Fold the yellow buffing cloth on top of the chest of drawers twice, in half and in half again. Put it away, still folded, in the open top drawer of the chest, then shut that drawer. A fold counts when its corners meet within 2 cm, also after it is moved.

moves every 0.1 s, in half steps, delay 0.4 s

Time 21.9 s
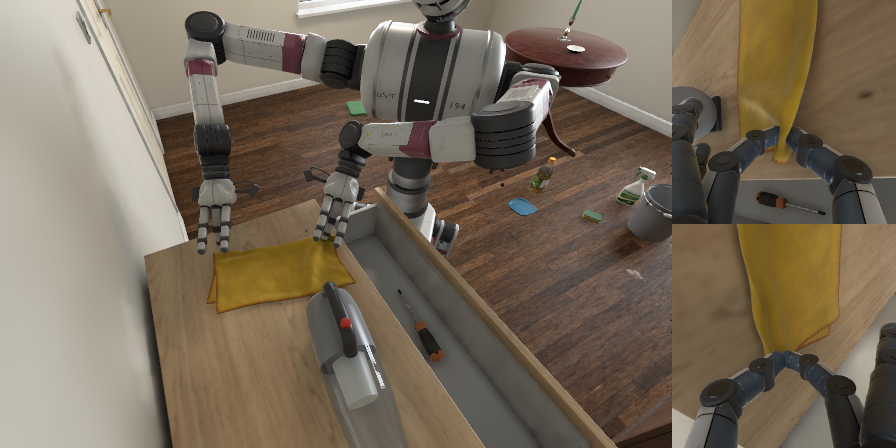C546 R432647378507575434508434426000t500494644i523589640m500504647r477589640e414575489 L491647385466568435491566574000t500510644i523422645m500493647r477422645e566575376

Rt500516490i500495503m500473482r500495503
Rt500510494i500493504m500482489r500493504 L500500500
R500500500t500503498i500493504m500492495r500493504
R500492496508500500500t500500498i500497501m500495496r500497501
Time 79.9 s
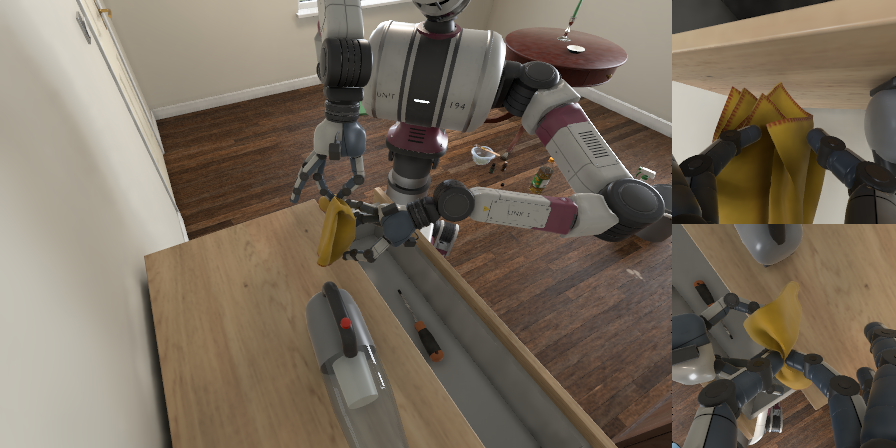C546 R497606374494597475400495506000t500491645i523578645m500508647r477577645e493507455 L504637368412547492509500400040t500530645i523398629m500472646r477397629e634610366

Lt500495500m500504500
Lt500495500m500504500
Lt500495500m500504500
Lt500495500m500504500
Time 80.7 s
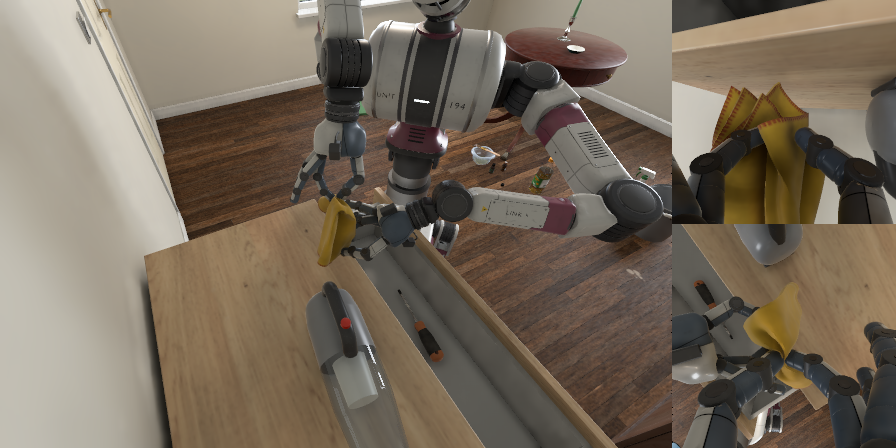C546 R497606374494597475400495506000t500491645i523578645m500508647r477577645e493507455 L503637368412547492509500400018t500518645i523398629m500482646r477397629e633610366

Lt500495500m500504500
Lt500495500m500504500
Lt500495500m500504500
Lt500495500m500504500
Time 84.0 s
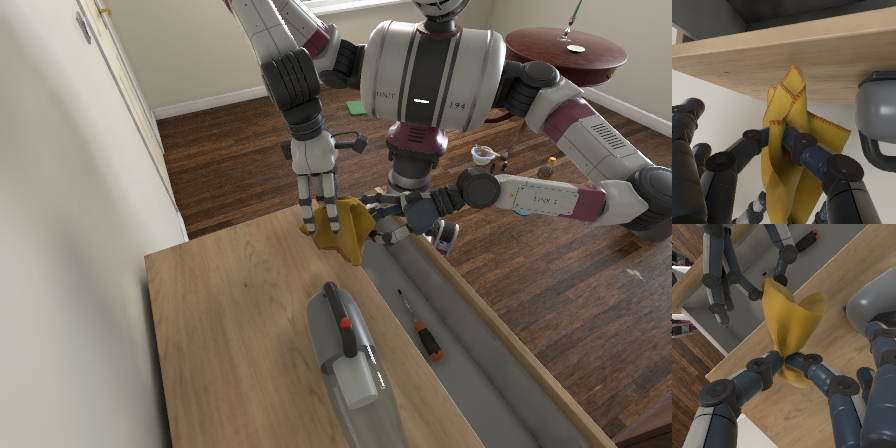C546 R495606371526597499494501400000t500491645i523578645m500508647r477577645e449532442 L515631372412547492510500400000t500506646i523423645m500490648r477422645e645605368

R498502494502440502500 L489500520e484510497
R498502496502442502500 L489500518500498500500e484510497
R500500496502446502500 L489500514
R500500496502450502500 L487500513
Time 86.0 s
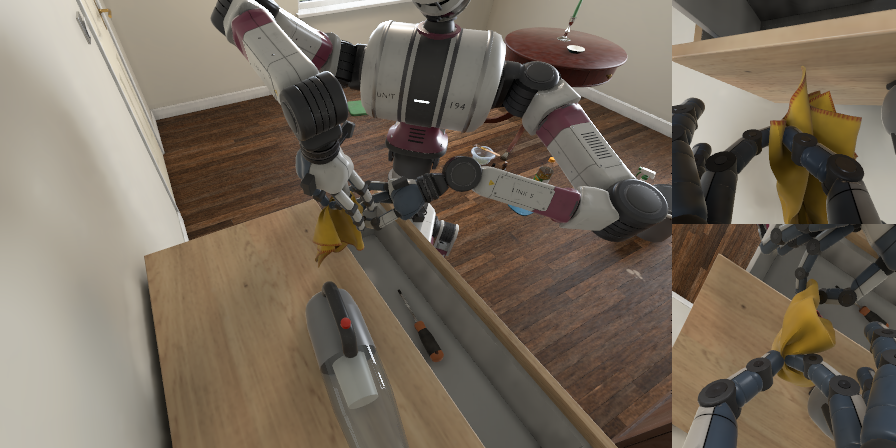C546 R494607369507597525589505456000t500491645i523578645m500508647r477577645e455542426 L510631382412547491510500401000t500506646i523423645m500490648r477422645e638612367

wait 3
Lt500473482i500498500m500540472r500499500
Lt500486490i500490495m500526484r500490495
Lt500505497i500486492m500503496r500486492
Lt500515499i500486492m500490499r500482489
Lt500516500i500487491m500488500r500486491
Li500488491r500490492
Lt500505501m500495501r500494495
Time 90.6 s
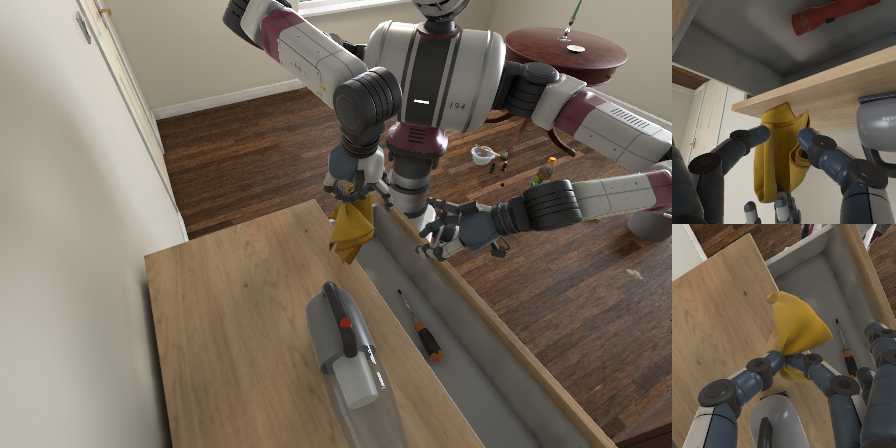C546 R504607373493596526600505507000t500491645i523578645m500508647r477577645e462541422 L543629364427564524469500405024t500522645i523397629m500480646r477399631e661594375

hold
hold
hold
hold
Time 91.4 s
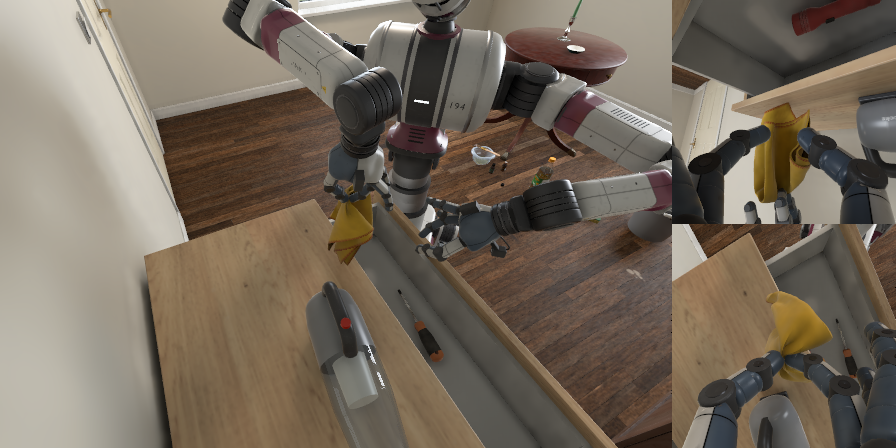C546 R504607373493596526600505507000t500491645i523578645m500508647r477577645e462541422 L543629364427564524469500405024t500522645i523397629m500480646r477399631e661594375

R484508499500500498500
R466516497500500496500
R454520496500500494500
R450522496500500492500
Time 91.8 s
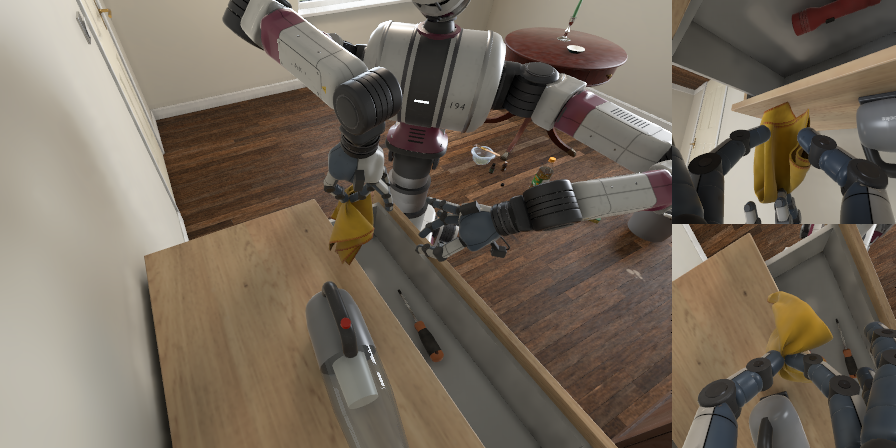C546 R504607373493596526600505507000t500491645i523578645m500508647r477577645e462541422 L543629364427564524469500405024t500522645i523397629m500480646r477399631e661594375

R452522498500500492500
R452522496500500494500e464524510
R450522496500500494500
R450524496500500494500
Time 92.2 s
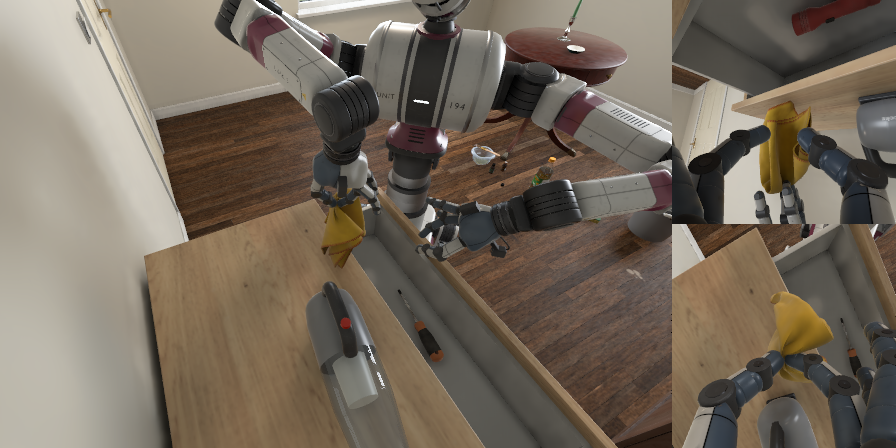C546 R496610372496597526600502507000t500491645i523578645m500508647r477577645e457543424 L543629364427564524469500405024t500522645i523397629m500480646r477399631e661594375

R452528496500500492500
R452534496499500488500
R454540498499500482500
R456546498501500480500
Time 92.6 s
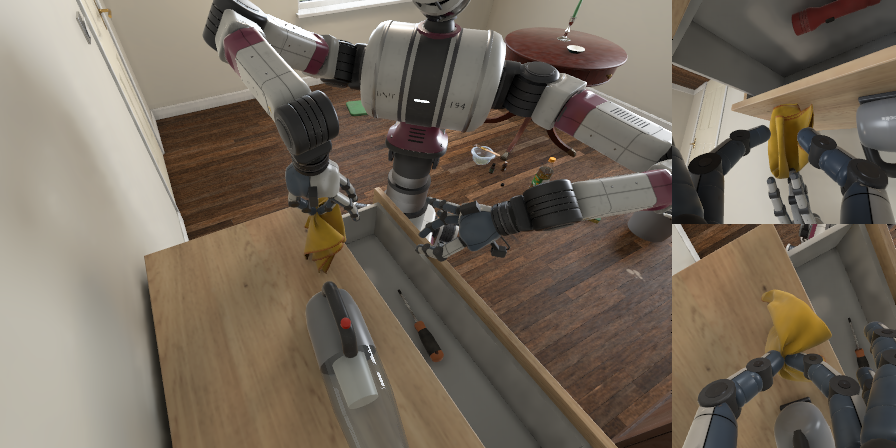C546 R486615372502597526600497506000t500491645i523578645m500508647r477577645e450548426 L543629364427564524469500405024t500522645i523397629m500480646r477399631e661594375

R458548496501500480500
R458548496499500480500
R456548498499502478500
R456548498499502478500e470552511
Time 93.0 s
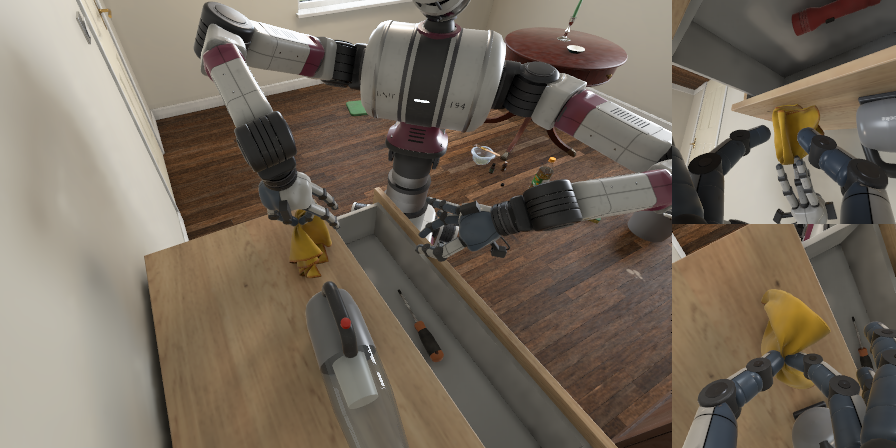C546 R476623371512596526599486506000t500491645i523578645m500508647r477577645e442554429 L543629364427564524469500405024t500522645i523397629m500480646r477399631e661594375

R458548498501500478500
R458548498501500478500
R462544498499500476500
R466538497499500474500
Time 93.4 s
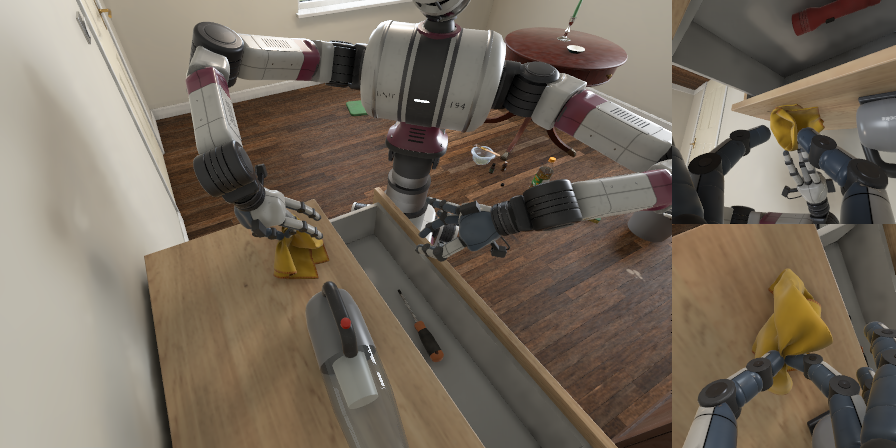C546 R466634370529592525595468506000t500491645i523578645m500508647r477577645e434566433 L543629364427564524469500405024t500522645i523397629m500480646r477399631e661593375

R470532497501500474500
R476528499501500478500
R486518499501500486500
hold
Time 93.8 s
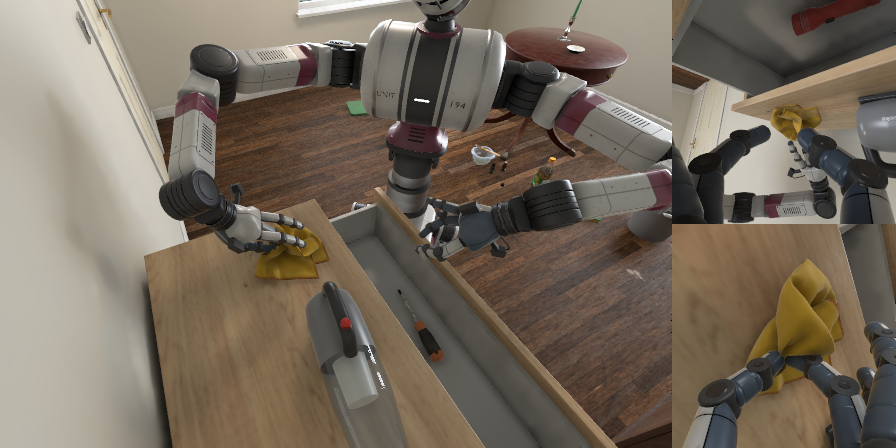C546 R459642370543586525589454506000t500491645i523578645m500508647r477577645e431574433 L543629364427564524469500405024t500522645i523397629m500480646r477399631e661593375

R500500500
hold
hold
hold
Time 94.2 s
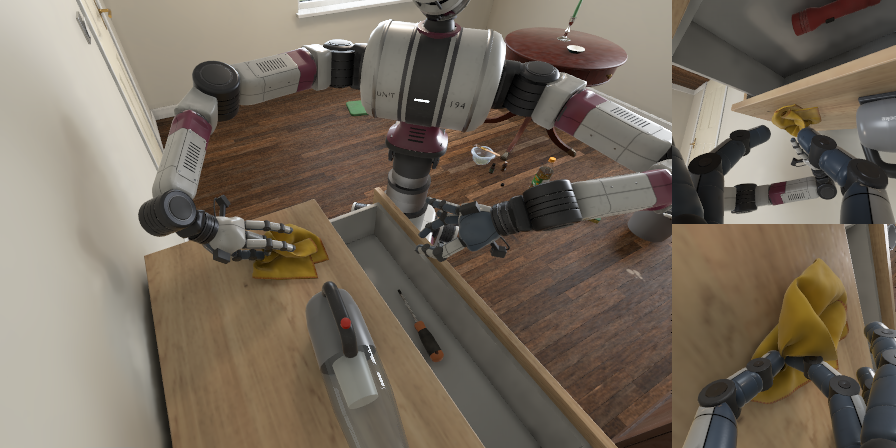C546 R455647370555579526581442505000t500491645i523578645m500508647r477577645e431582432 L543629364427564524469500405024t500522645i523397629m500480646r477399631e661593375

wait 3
R510480500499500516500 Lt500503500m500497500
R520460501499500532500 Lt500510500m500490500
R528442501496500544500 Lt500510500
R530438501496500548500e514428505
R532434501498500546500
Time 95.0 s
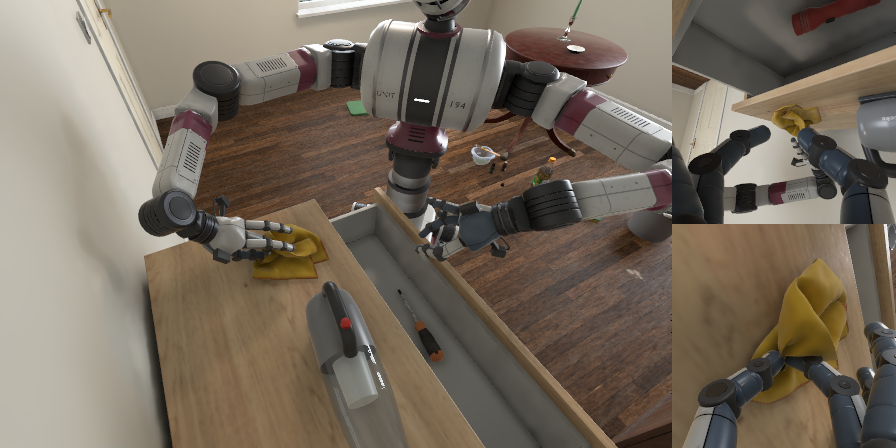C546 R455647370555580526582442505000t500491645i523578645m500508647r477577645e431582432 L543629364427564524469500405024t500522645i523397629m500480646r477399631e661593375

R534432501500500538500 L496500500
R534430501501500530500 L482498499502500506500
R534430501501498524500 L462494498504500510500
R532428503501498520500 L442492500503500514500
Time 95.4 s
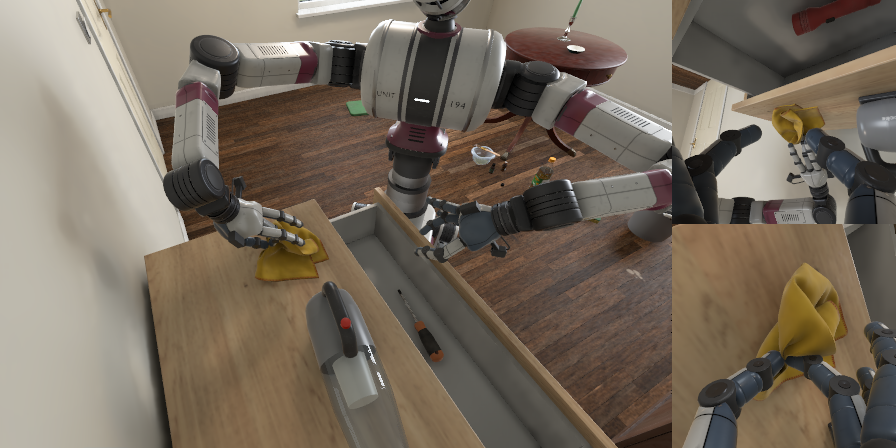C546 R460635370525594524596473506000t500491645i523578645m500508647r477577645e434564433 L543629364427564524469500405043t500531645i523397629m500471646r477399631e661593375

R530428505503496518500e534458493 L432492497505498516500e459524478
R522426507501490514500 L430492499505498518500e455528478
R514424511502486510500 L430492497505498518500e455528480
R501424516502480508500 L430490497505498518500e453526482
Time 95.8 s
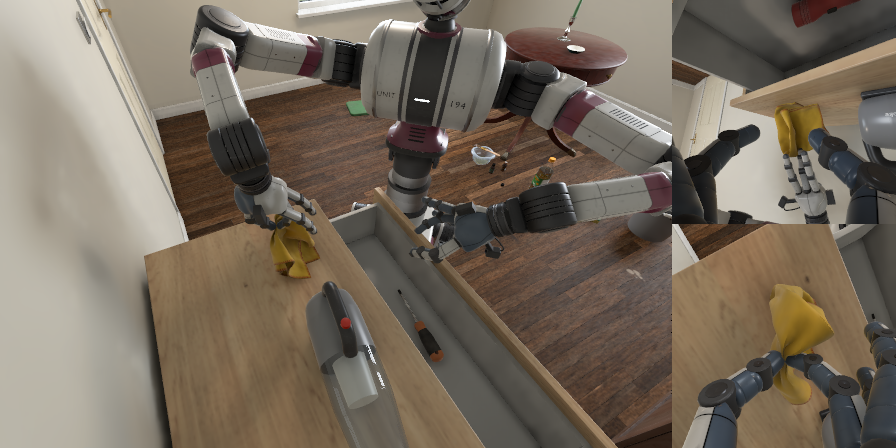C546 R466622370506597524600492506000t500491645i523578645m500508647r477577645e440554432 L539629364425561525468500405044t500532645i523397629m500470646r477399631e658594373

R491424518502476506500e515458523 L430490499505498518500e453528486
R485426519500472502500e517448531 L430490499505498518500
R483430521500472500500e520444537 L430492499505496518500
R483442519502476500500e521454533 L430490499505496520500
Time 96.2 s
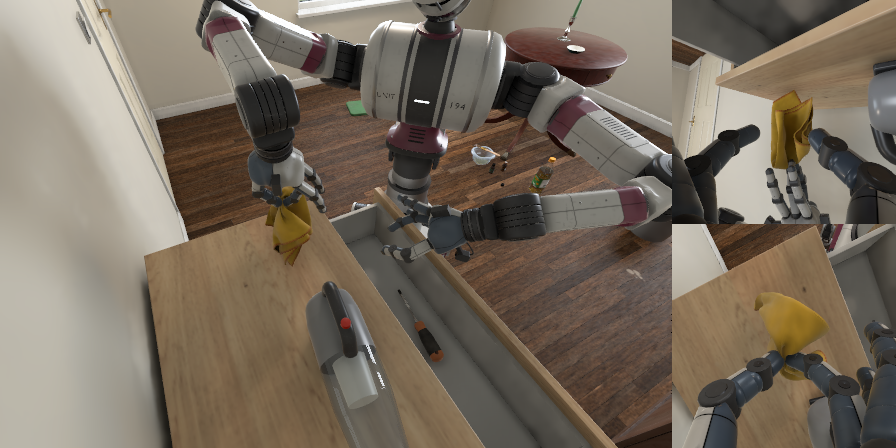C546 R471606372494597525599503513000t500491645i523578645m500508647r477577645e446546432 L524627363418551527469500405044t500532645i523397629m500470646r477399631e649599368

R487456513502480500500e517464525 L432492499505498518500
R492476506e509480514 L440494497505498516500
L454494498503498512500
R500500500 L474498499
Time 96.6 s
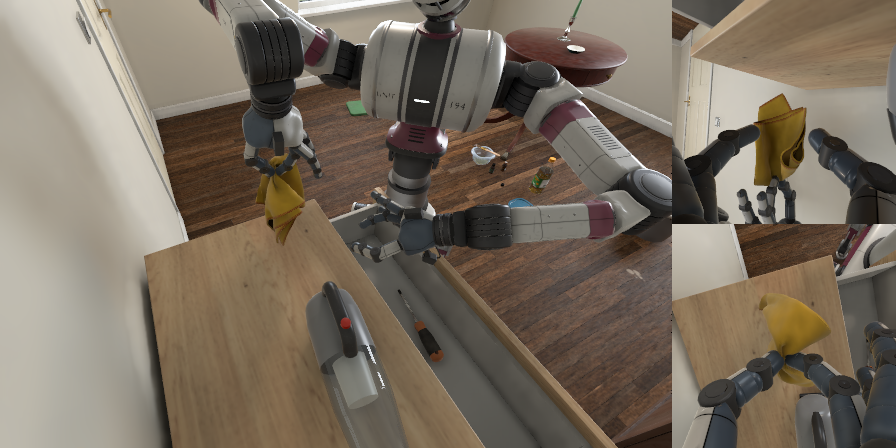C546 R468590376487596523595506532000t500491645i523578645m500508647r477577645e449535438 L509624363412538527470500404044t500532645i523397629m500470646r477399631e638606365

hold
hold
hold
hold
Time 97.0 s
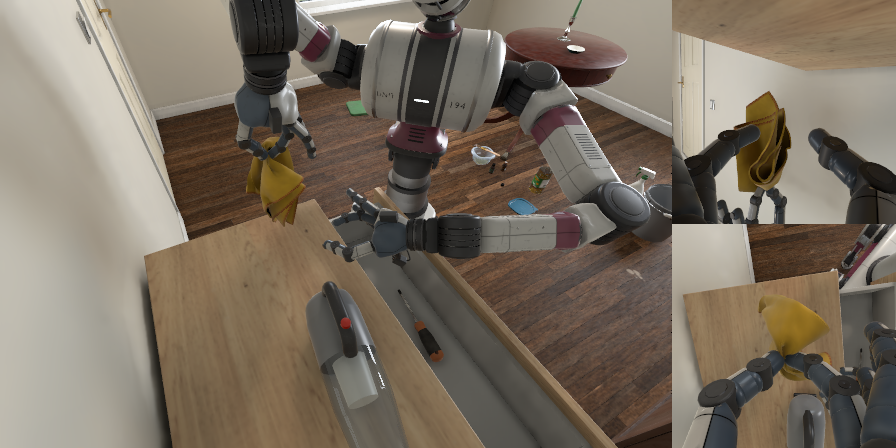C546 R466584378485596522592505540000t500491645i523578645m500508647r477577645e451531441 L496623363408527528471500404044t500532645i523397629m500470646r477399631e627612365

hold
hold
hold
hold
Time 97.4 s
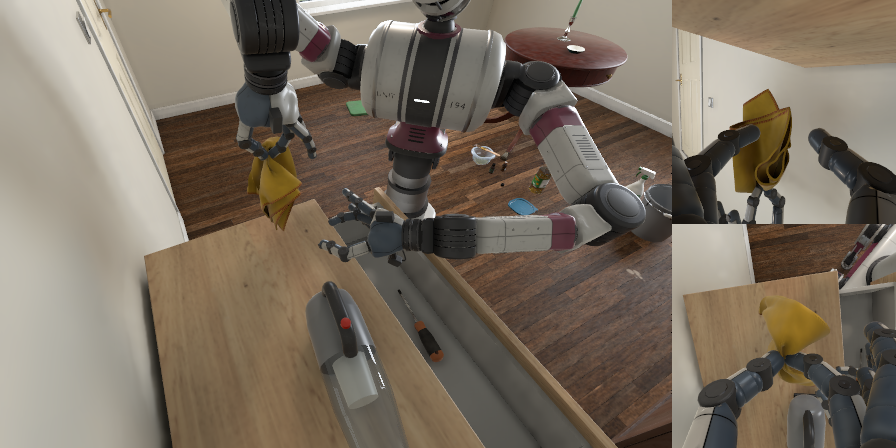C546 R466584378485596522592505540000t500491645i523578645m500508647r477577645e452531441 L495622363407526527472500404044t500532645i523397629m500470646r477399631e626612365

hold
hold
hold
hold
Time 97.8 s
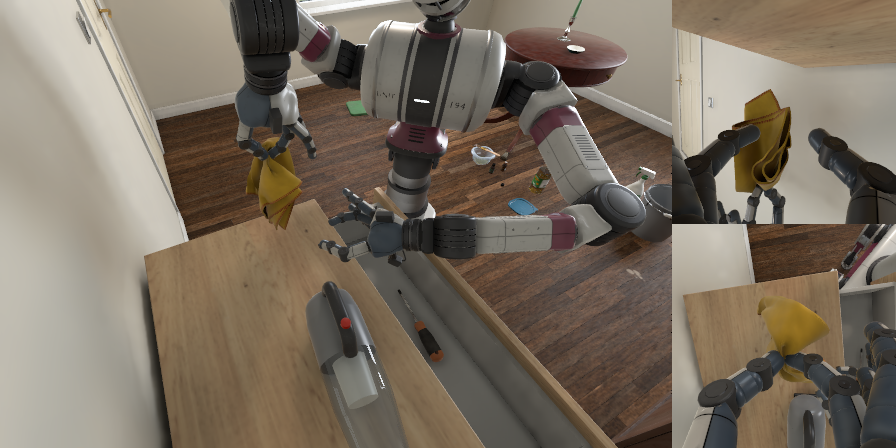C546 R466584378485596522592505540000t500491645i523578645m500508647r477577645e452531441 L495622363407526527472500404044t500532645i523397629m500470646r477399631e626612365

hold
hold
hold
hold
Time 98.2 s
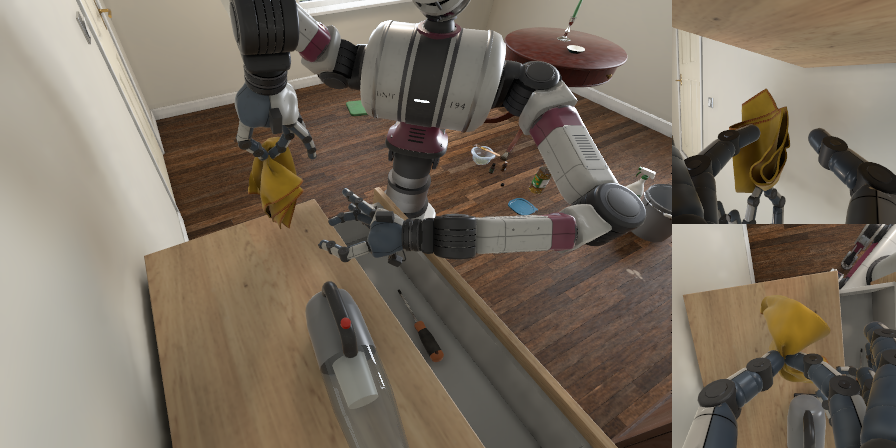C546 R466584378485596522592505540000t500491645i523578645m500508647r477577645e452531441 L495622363407526527472500404044t500532645i523397629m500470646r477399631e626612365

hold
hold
L484498505500502504500t500498500m500503500r500498498
L464498508502504506500t500494499i500502502m500509498r500500499
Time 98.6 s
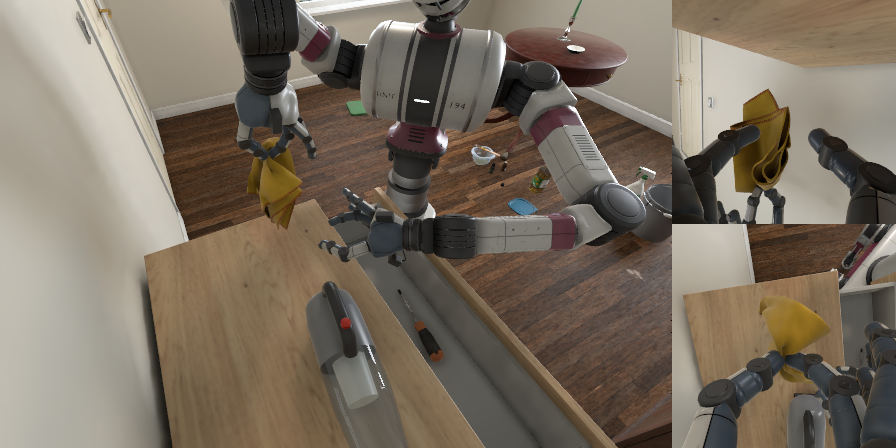C546 R466584378485596522592505540000t500491645i523578645m500508647r477577645e452531441 L495622363407526527472500404044t500532645i523397629m500470646r477399631e626612365

L447498512502506506500t500498500i500501500m500503500r500498498
L439496513502508506500t500500501m500498501r500496496
L437494515502508508500t500502500i500498498r500496496
L439496515502506508500t500501500i500498498
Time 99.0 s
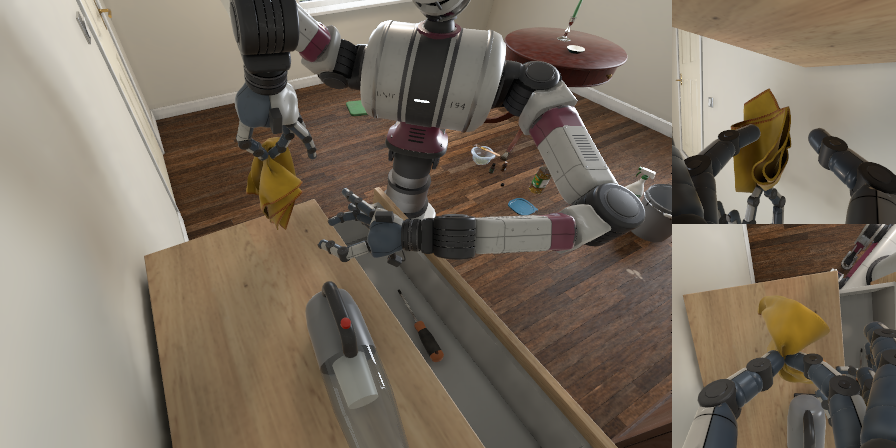C546 R466584378485596522592505540000t500491645i523578645m500508647r477577645e451531441 L494622363407525528471500404044t500532645i523397629m500470646r477400631e625613365

L449498514502504506500r500496496
L459498512r500496496
L465498513
L469498513500500500500i500497498
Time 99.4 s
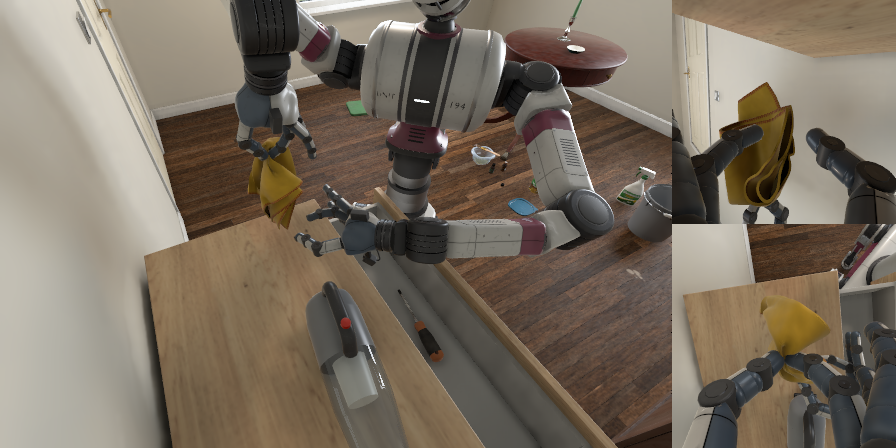C546 R466584378485596522592505540000t500491645i523578645m500508647r477577645e452531441 L480621367408519534465500406040t500530645i523401632m500472647r477401633e609617366

L471500513r500496496
L476500511i500496496
L486500507
hold
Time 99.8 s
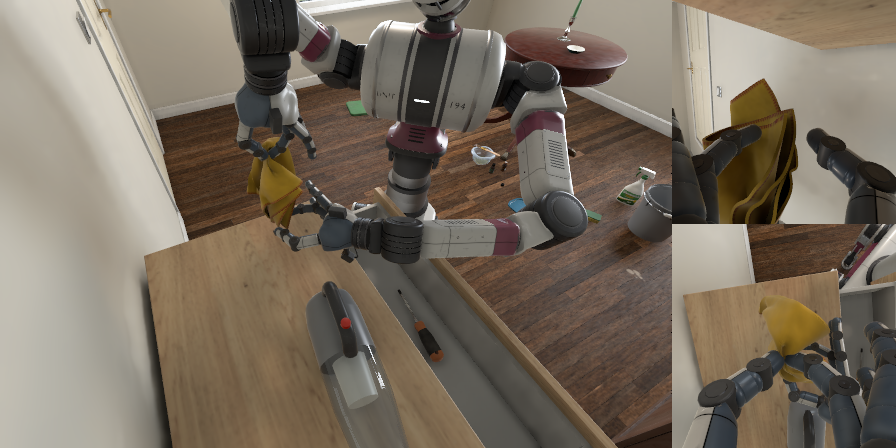C546 R466584378485596522592505540000t500491645i523578645m500508647r477577645e452531441 L472621369408517536464499407041t500530645i523402633m500472647r477402633e603618366

L500500500r500494494
hold
Lr500496496
Lr500496496
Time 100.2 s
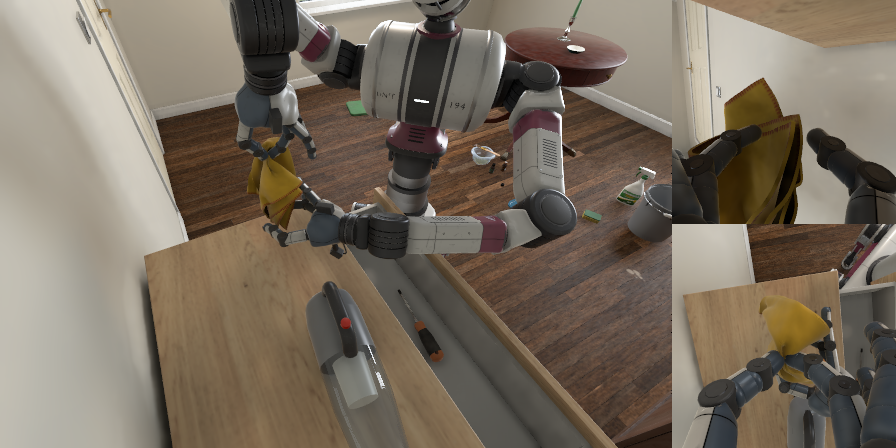C546 R466584378485596522592505540000t500491645i523578645m500508647r477577645e452531441 L467621372408518536463500407041t500530645i523398630m500472647r477402633e598617367

hold
Lr500496496
Lt500498500m500503500
L498502500t500495500m500505500
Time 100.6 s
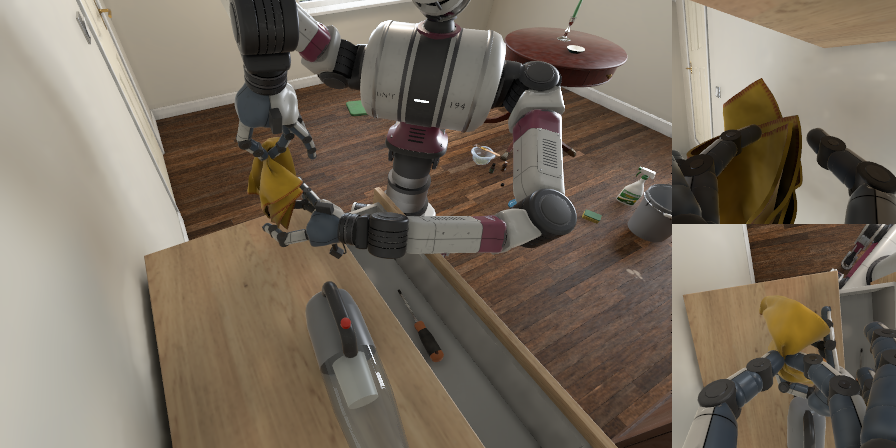C546 R466584378485596522592505540000t500491645i523578645m500508647r477577645e452531441 L467621372408518536464500407041t500530645i523398629m500472647r477402633e598617367

L494504498m500505500
L494504498t500495500m500505500
Lt500495500m500505500
Lt500495500m500505500
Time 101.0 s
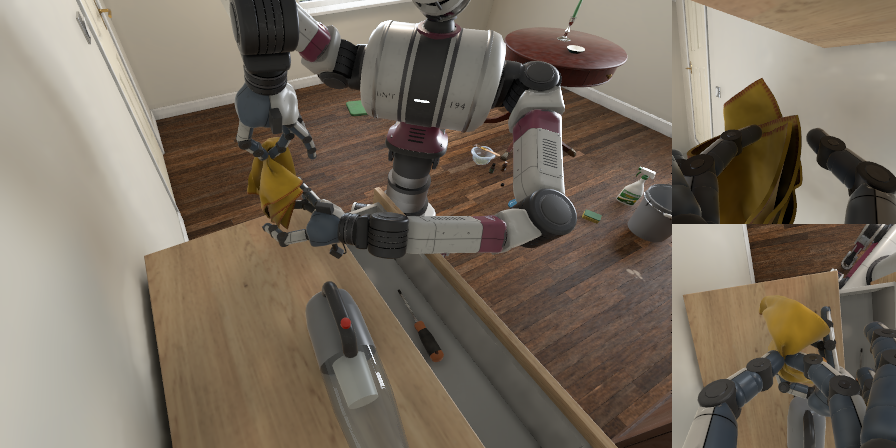C546 R466584378485596522592505540000t500491645i523578645m500508647r477577645e452531441 L467621372408518536464500407039t500530645i523398629m500473647r477402633e598617367

Lt500495500m500505500
Lt500495500m500505500
Lt500495500m500505500
Lt500495500m500505500
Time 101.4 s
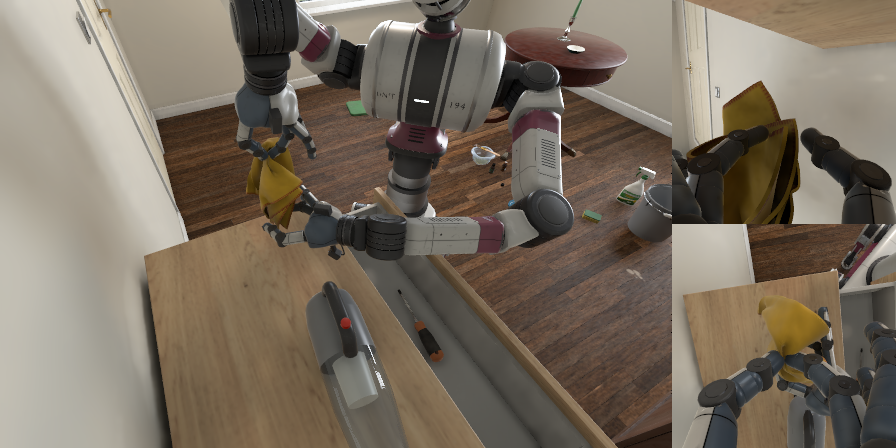C546 R466584378485596522592505540000t500491645i523578645m500508647r477577645e452531441 L466621371408517536464500407027t500524645i523398629m500479647r477402633e597617367

Lt500495500m500506500
Lt500495500m500506500
Lt500495500m500506500
Lt500495500m500506500
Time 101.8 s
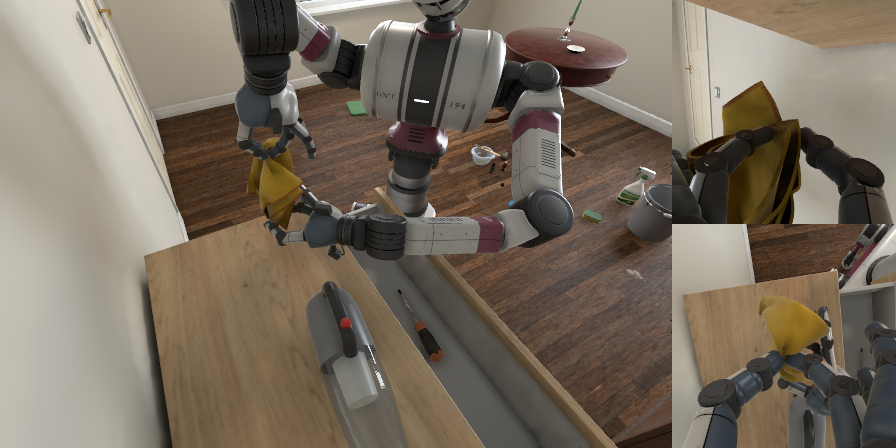C546 R466584378485596522592505540000t500491645i523578645m500508647r477577645e452531441 L466621371408517536464500407016t500518645i523398629m500485647r477402633e597617367

Lt500495500m500506499
Lt500495500m500506499
Lt500495500m500506499
Lt500494500m500507499
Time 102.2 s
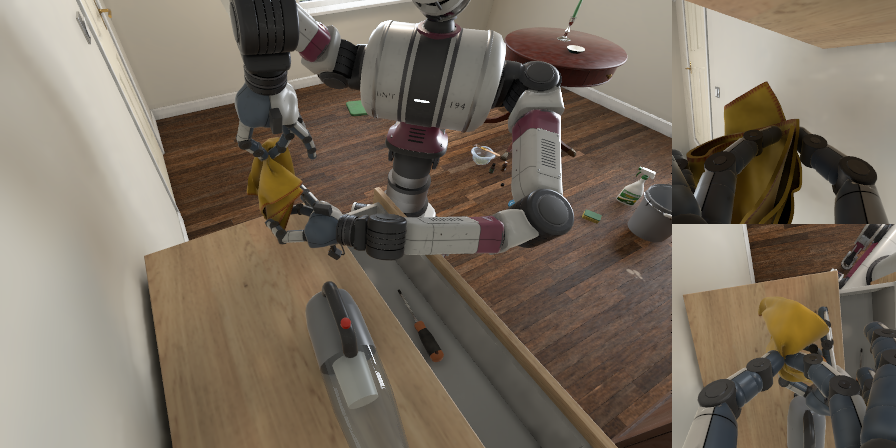C546 R466584378485596522592505540000t500491645i523578645m500508647r477577645e452531441 L466621371408517536464500407004t500513645i523398629m500491647r477402633e597617367

Lt500495498m500509496r500496496
Lt500483492i500503503m500526486r500498498
Lt500473484i500506505m500539473r500501501
Lt500470481i500506505m500543467r500504503
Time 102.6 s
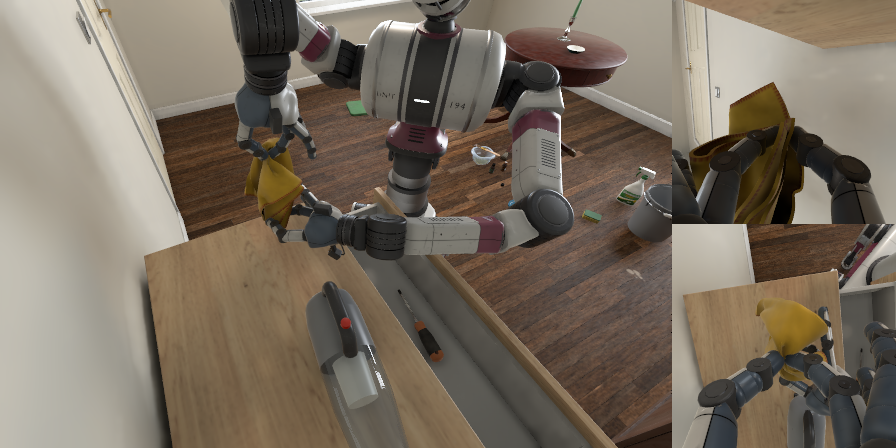C546 R466584378485596522592505540000t500491645i523578645m500508647r477577645e452531441 L466621371408517536464500407000t500511646i523398629m500493649r477402633e597617367

Li500506505r500505504
Li500506505r500505504
Li500507505m500543468r500505503
Lt500471482i500507504
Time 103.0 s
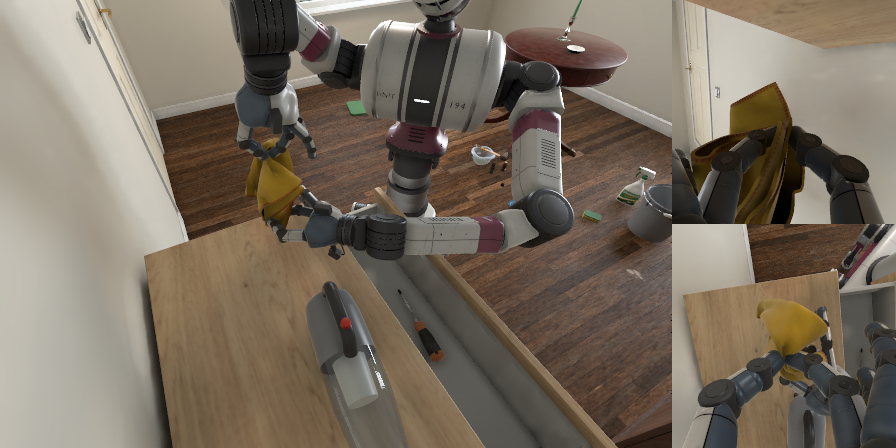C546 R466584378485596522592505540000t500491645i523578645m500508647r477577645e452531441 L466621371408517536464500407000t500510646i523401632m500494648r477404635e597617367

Li500507504r500503502
Li500507504r500505503
Li500507504
Li500507503r500503502
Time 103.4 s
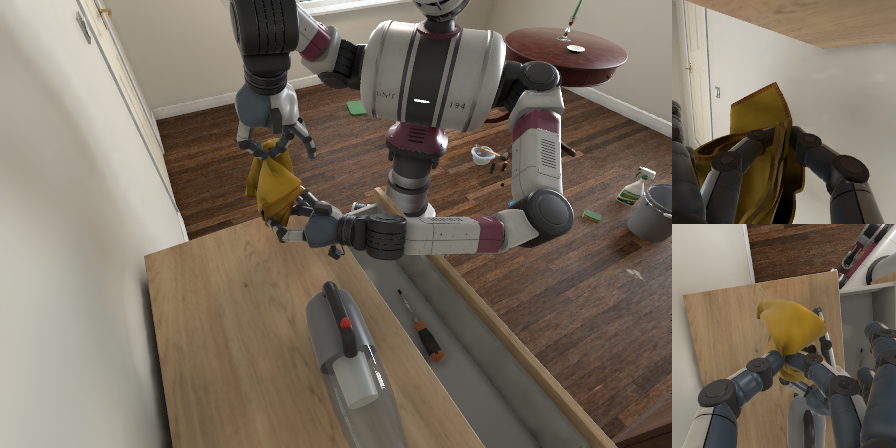C546 R466584378485596522592505540000t500491645i523578645m500508647r477577645e452531441 L466621371408517536464500407000t500510646i523409638m500494648r477410639e597617367

Li500505502r500503501
Li500504502r500502501
hold
Lr500503501
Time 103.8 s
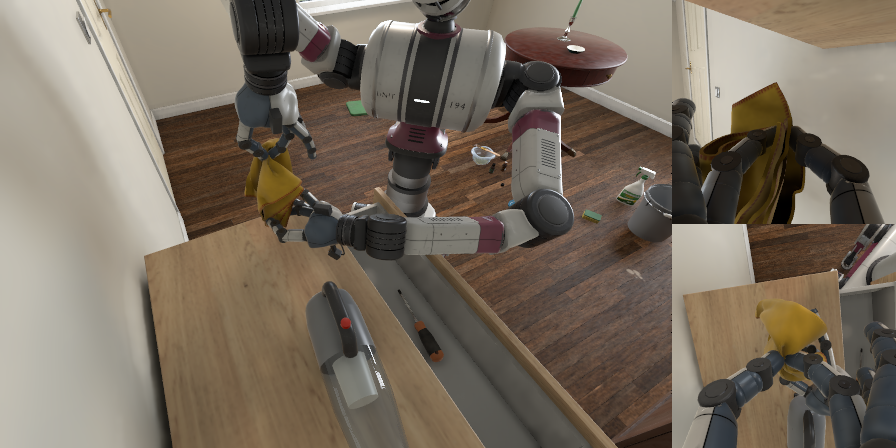C546 R466584378485596522592505540000t500491645i523578645m500508647r477577645e452531441 L466621371408517536464500407000t500509646i523417643m500494648r477415642e597617367

Lr500502501
Lr500502501
Lr500502501
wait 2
Lr500501500
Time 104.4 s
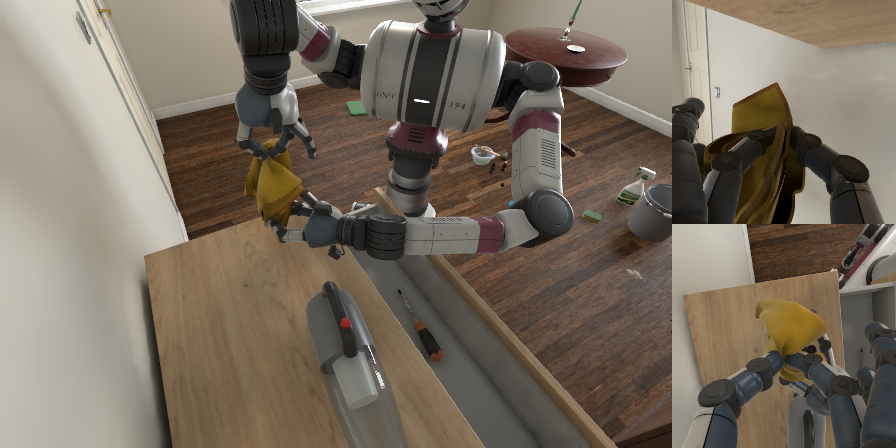C546 R466584378485596522592505540000t500491645i523578645m500508647r477577645e452531441 L466621371408517536464500407000t500509646i523423645m500494648r477420645e597617367

Lr500501500
Lr500501500
hold
hold
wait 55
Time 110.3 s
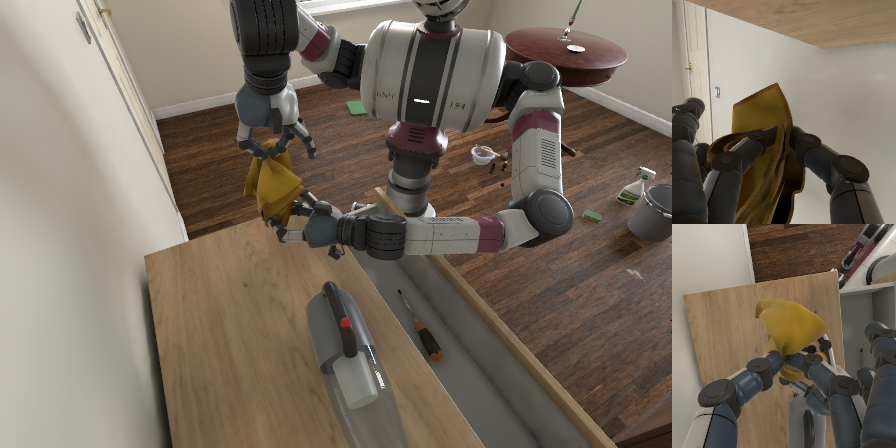C546 R466584378485596522592505540000t500491645i523578645m500508647r477577645e452531441 L466621371408517536464500407000t500509645i523423645m500494648r477422645e597617367

hold
hold
hold
hold
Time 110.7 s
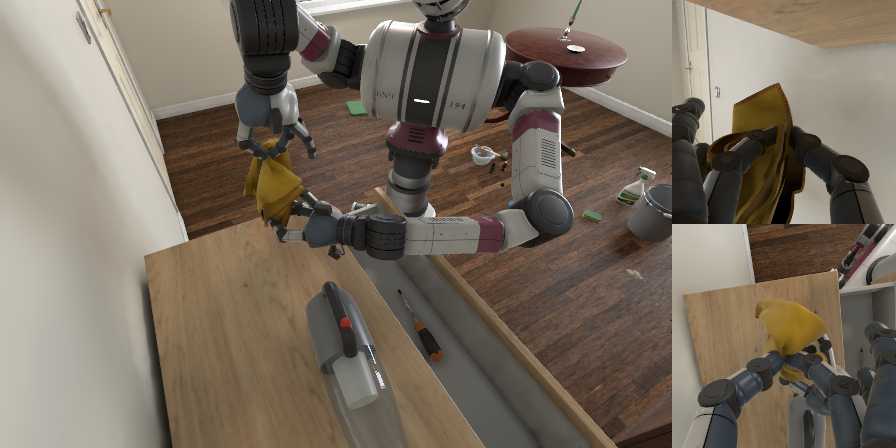C546 R466584378485596522592505540000t500491645i523578645m500508647r477577645e452531441 L466621371408517536464500407000t500509645i523423645m500494648r477422645e597617367

hold
hold
hold
hold
hold
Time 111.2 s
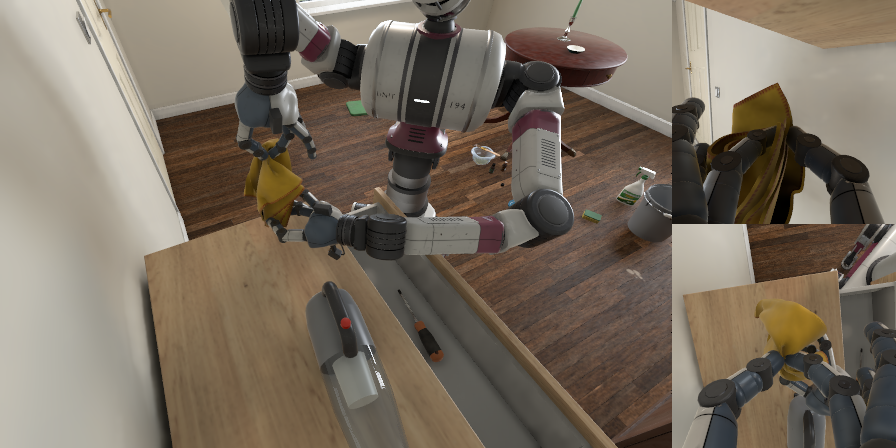C546 R466584378485596522592505540000t500491645i523578645m500508647r477577645e452531441 L466621371408517536464500407000t500509645i523423645m500494648r477422645e597617367

hold
hold
hold
hold
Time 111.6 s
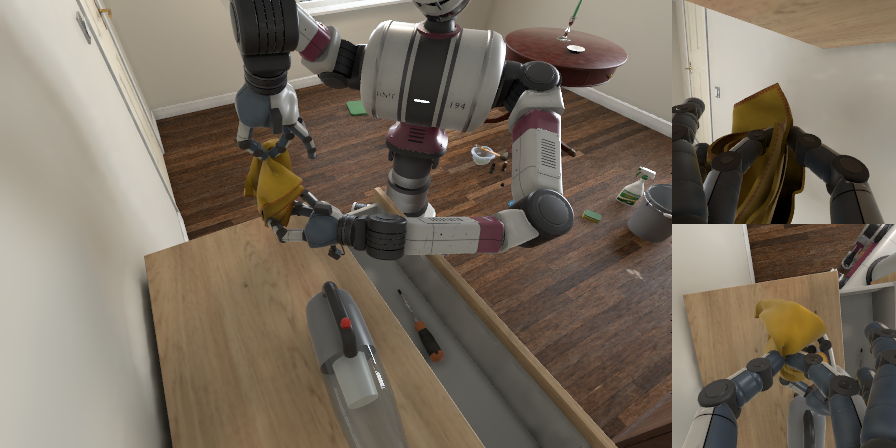C546 R466584378485596522592505540000t500491645i523578645m500508647r477577645e452531441 L466621371408517536464500407000t500509645i523423645m500494648r477422645e597617367

hold
hold
hold
hold
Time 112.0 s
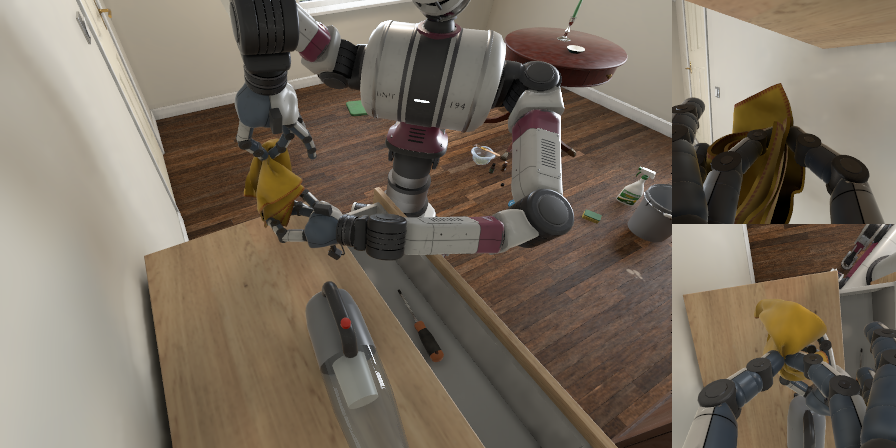C546 R466584378485596522592505540000t500491645i523578645m500508647r477577645e452531441 L466621371408517536464500407000t500509645i523423645m500494648r477422645e597617367

hold
hold
hold
hold
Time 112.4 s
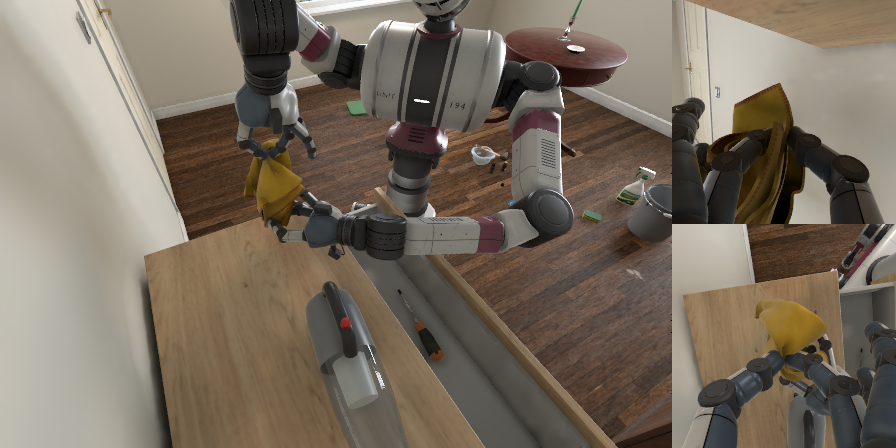C546 R466584378485596522592505540000t500491645i523578645m500508647r477577645e452531441 L466621371408517536464500407000t500509645i523423645m500494648r477422645e597617367

hold
hold
hold
hold
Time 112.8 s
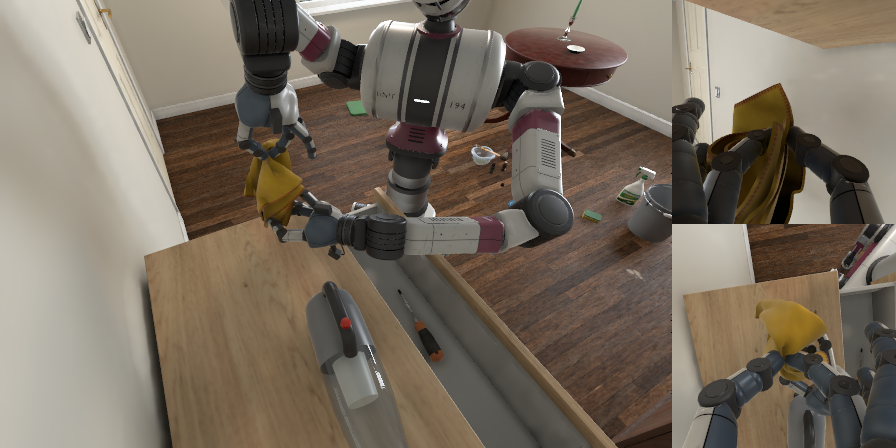C546 R466584378485596522592505540000t500491645i523578645m500508647r477577645e452531441 L466621371408517536464500407000t500509645i523423645m500494648r477422645e597617367

hold
hold
hold
hold
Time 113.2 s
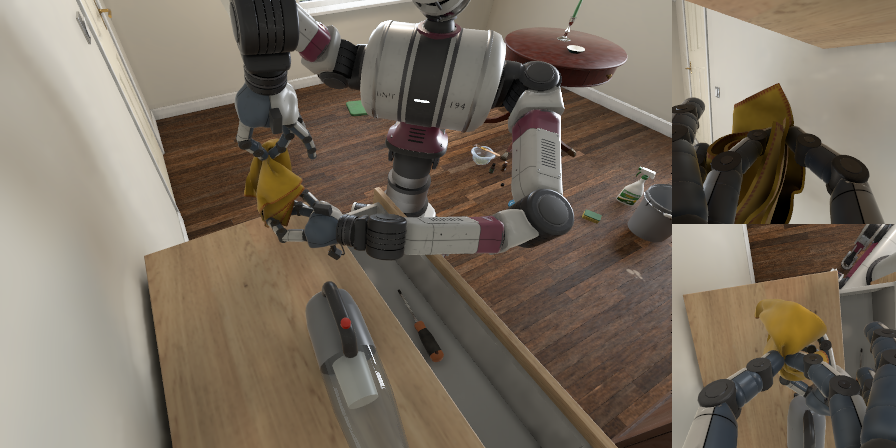C546 R466584378485596522592505540000t500491645i523578645m500508647r477577645e452531441 L466621371408517536464500407000t500509645i523423645m500494648r477422645e597617367

hold
hold
hold
hold
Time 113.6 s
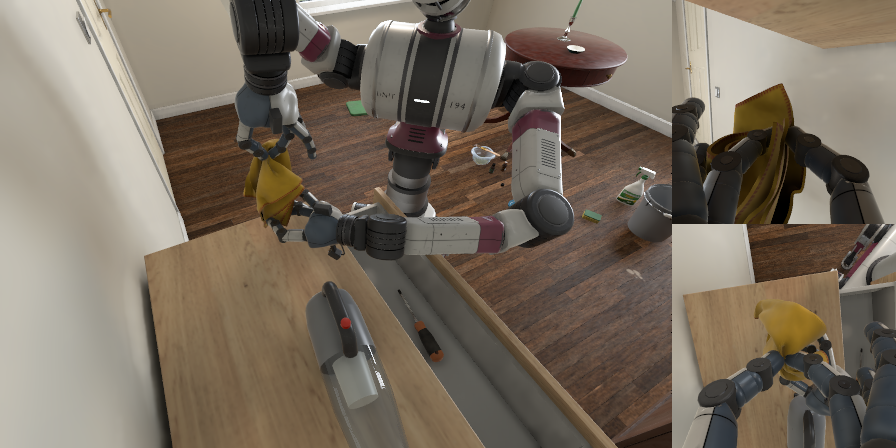C546 R466584378485596522592505540000t500491645i523578645m500508647r477577645e452531441 L466621371408517536464500407000t500509645i523423645m500494648r477422645e597617367

hold
hold
hold
hold
hold
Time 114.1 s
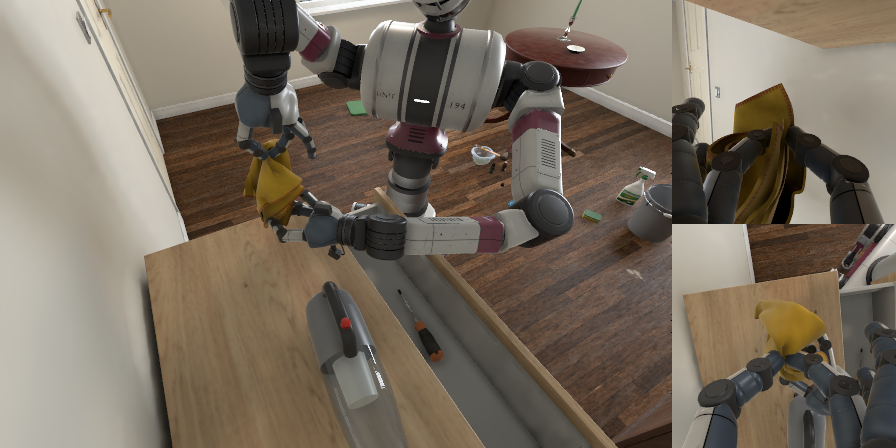C546 R466584378485596522592505540000t500491645i523578645m500508647r477577645e452531441 L466621371408517536464500407000t500509645i523423645m500494648r477422645e597617367

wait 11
R508504492500490500500 L518500505510496498500
R519508483500482498500 L538500510518494495500e546504494
R529512475502478498500 L554502510522492493500
R531514473502474496500 L558502510526490491500
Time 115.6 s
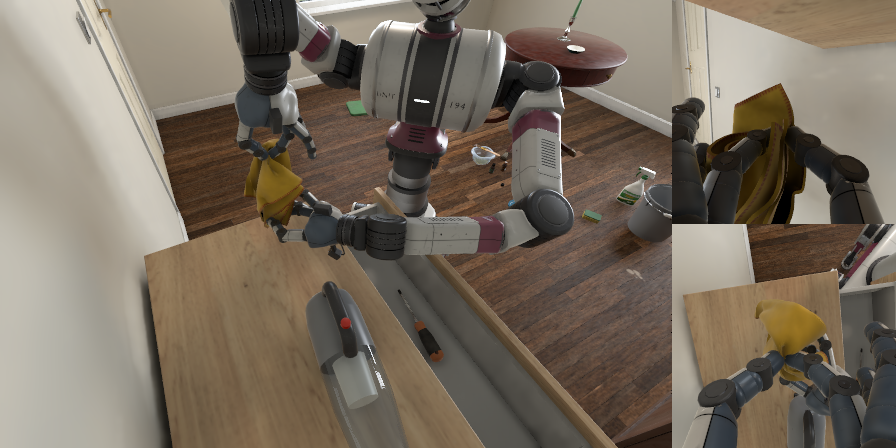C546 R466584378485596522592505540000t500491645i523578645m500508647r477577645e452531441 L466621371408517536464500407000t500509645i523423645m500493648r477422645e597617367

R529514473500474496500 L558502512526490491500
R529514475500474496500 L557500514526490491500
R531514473502472498500 L559500514528490491500
R533516469502470496500 L560498512532490491500
